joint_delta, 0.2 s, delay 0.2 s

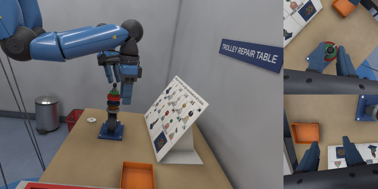R joints -2 17 92 0 -108 2, 532 -199 255, 0 0 -100, -1 100 0, 50. L joints -18 7 100 25 -83 136, 509 -25 271, 24 -52 -82, -91 -42 0, 28. Torso joints 845. Base. Camera 421 -837 499, 24 91 -33, 97 -22 12

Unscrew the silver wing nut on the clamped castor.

R502504492501503498500 L490510463497529499472 B500500500
